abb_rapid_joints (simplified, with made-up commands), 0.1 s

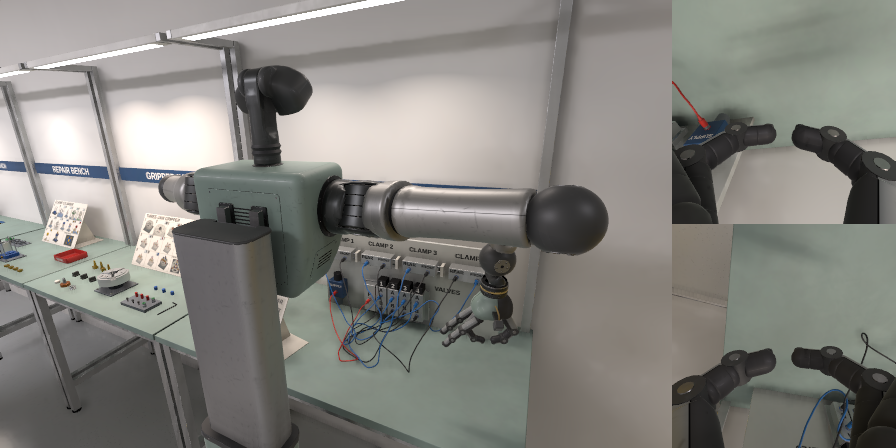R joints 67 111 -88 135 -66 -8 2, 252 -467 221, 7 3 -100, -35 94 0, 12, tips 0 -16 129, 23 102 129, 0 14 131, -23 103 129. L joints 75 71 -84 115 -76 -7 26, 458 336 220, 10 -12 -99, 30 95 -8, 12, tips 0 15 129, 23 -102 129, 0 -14 130, -23 -101 131. Torso joints 924. Base. Camera -587 -534 793, 83 47 -31, 48 -87 -5
T_ROB_R: MoveAbsJ [67.2,111.4,-88.0,135.5,-65.8,-8.0,2.0], v10, fine, tool0;
T_ROB_R: g_MoveTo 11.5;
T_ROB_R: Set_thumb [0.0,-15.6,128.9];
T_ROB_R: Set_index [23.0,102.4,128.9];
T_ROB_R: Set_middle [0.0,13.6,130.7];
T_ROB_R: Set_ring [-23.0,102.6,129.0];
T_ROB_L: MoveAbsJ [75.2,70.8,-83.9,115.3,-75.9,-6.9,25.5], v10, fine, tool0;
T_ROB_L: g_MoveTo 11.6;
T_ROB_L: Set_thumb [0.0,15.5,129.1];
T_ROB_L: Set_index [23.0,-102.4,129.1];
T_ROB_L: Set_middle [0.0,-13.8,130.2];
T_ROB_L: Set_ring [-23.0,-100.7,130.9];
Set_torso [924.1];
Set_base [0.0,0.0,0.0];

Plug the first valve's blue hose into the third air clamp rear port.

T_ROB_R: MoveAbsJ [67.2,111.3,-88.0,135.4,-65.8,-8.1,2.1], v10, fine, tool0;
T_ROB_R: g_MoveTo 11.3;
T_ROB_R: Set_thumb [0.0,-15.4,128.8];
T_ROB_R: Set_index [23.0,102.1,129.7];
T_ROB_R: Set_middle [0.0,14.1,130.3];
T_ROB_R: Set_ring [-23.0,103.1,128.7];
T_ROB_L: MoveAbsJ [74.6,73.2,-84.3,110.9,-76.9,-7.1,17.9], v300, fine, tool0;
T_ROB_L: g_MoveTo 11.8;
T_ROB_L: Set_thumb [0.0,15.7,129.2];
T_ROB_L: Set_index [23.0,-102.7,128.7];
T_ROB_L: Set_middle [0.0,-13.6,130.2];
T_ROB_L: Set_ring [-23.0,-104.0,127.6];
Set_base [0.2,-0.1,0.0];
